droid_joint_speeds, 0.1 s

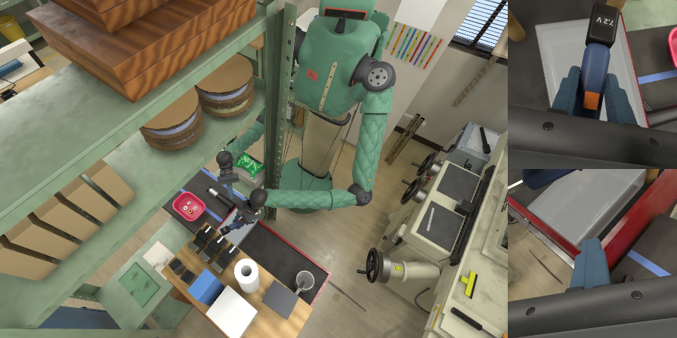R joints 11 7 -8 106 -138 69 -37, 788 -89 92, 54 63 -56, 75 -66 -1, 0. L joints 40 25 -51 95 28 -67 -152, 888 36 105, 58 -24 -78, -39 -92 0, 30. Torso joints 935. Camera 1167 417 1355, -40 -35 -85, -62 79 -3

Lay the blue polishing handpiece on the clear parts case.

[0.00, 0.00, 0.00, 0.01, 0.00, 0.00, 0.00, 1.00, 0.05, -0.04, -0.06, -0.04, 0.07, 0.02, -0.11, 0.82, 0.001]
